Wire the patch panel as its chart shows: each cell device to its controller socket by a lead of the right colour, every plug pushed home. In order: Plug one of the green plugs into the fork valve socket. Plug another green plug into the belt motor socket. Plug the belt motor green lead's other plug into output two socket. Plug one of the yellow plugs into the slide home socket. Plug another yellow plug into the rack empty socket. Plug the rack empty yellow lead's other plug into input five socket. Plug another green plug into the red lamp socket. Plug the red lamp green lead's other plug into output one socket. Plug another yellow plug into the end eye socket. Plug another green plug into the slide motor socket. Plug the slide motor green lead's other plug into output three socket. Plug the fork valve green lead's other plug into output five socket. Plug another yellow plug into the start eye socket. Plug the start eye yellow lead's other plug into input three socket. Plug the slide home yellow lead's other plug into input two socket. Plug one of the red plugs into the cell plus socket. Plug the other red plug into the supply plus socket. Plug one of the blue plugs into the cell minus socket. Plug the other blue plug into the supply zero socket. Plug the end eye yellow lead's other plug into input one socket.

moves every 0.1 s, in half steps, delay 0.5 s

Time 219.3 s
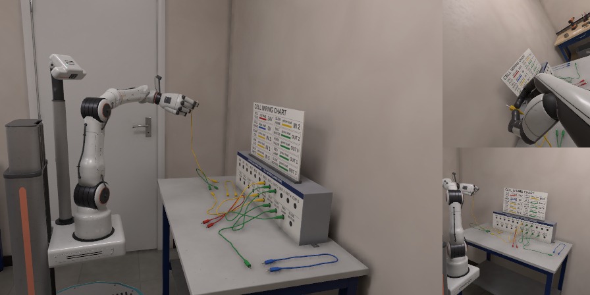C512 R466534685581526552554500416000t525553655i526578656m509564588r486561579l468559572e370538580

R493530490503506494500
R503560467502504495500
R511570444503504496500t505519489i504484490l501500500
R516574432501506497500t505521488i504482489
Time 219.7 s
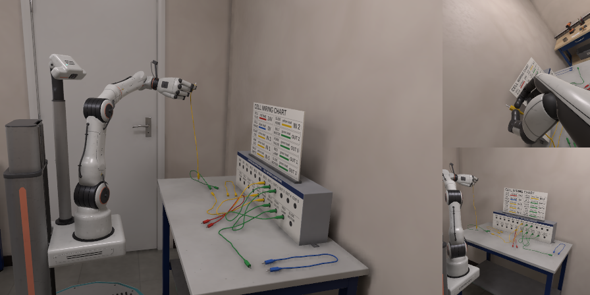C512 R464511684584519550551500414000t525553655i526578657m509564588r486561579l468559572e371539585

R517578430498506501500
R517576430498506505500
R519572429498508508500
R523572429497508511500
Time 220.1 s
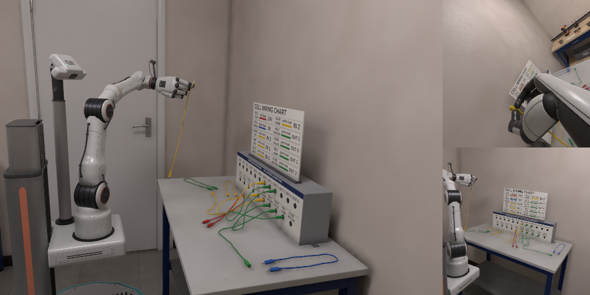C512 R463515680587515547547500412000t525553655i526578656m509564588r486561579l468559572e370538580

R524570430496508514500
R528572429492508515500
R528570430492506515500
R531568431493506517500
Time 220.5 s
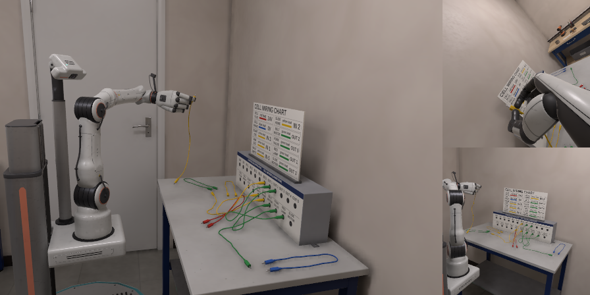C512 R467532665589515543544500410000t525553654i526578656m509564588r486562579l469559572e367537566

R535570434493508520500
R538572436492508523500
R540568440493508522500
R544568442493508522500
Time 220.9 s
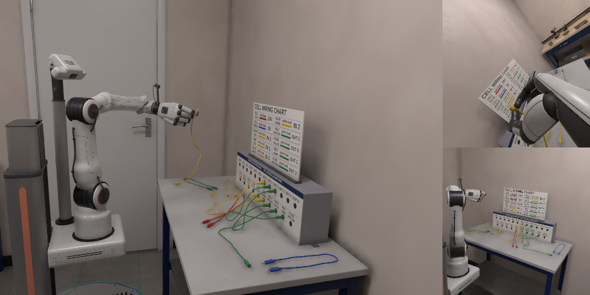C512 R472549650589524539540500408000t525553654i526578656m509564588r486562579l469559572e363537558

R549570447491506521500
R553572451491506521500
R555572455493508522500
R558572460495508521500
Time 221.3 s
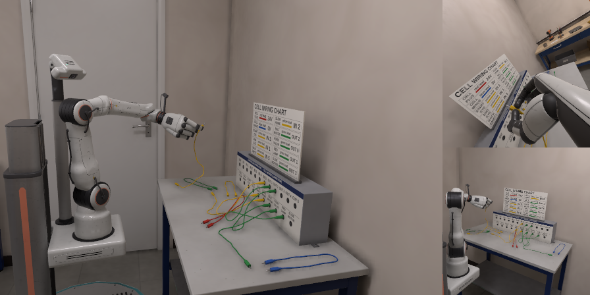C512 R480566635586538533536501407000t525553654i526578656m509564588r486562579l469559572e360538555

R562572467494506519500
R564574475493506517500
R567576480495506516500
R568580486496504514500
